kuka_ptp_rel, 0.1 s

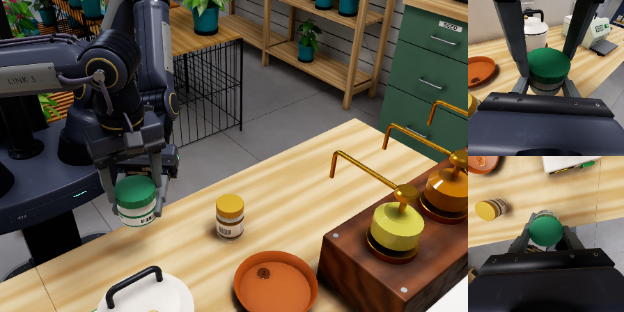R joints -26 55 32 47 -39 98 -124, 519 77 151, 0 0 -100, -14 -99 0, 68. L joints 4 19 8 124 124 26 17, 519 77 103, 71 -60 -36, -64 -76 0, 60. Torso joints 438. Camera 1063 -119 624, -65 48 -59, 59 80 0

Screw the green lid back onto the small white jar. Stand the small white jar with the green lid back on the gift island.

R: PTP_REL {A1 0.14, A2 0.02, A3 -0.02, A4 0.30, A5 0.00, A6 -0.29, A7 0.04}
R: GRIP(58.4)
L: GRIP(49.7)
